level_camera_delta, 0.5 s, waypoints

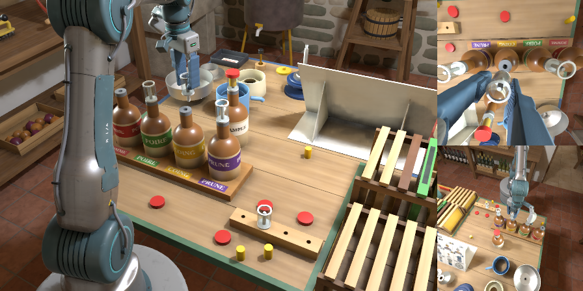R -122 538 999, 0 100 0, -67 0 74, 35. Base. Camera 829, -3 61 79, 100 4 0

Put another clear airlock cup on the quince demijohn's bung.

R490514489500500500490 B500500500
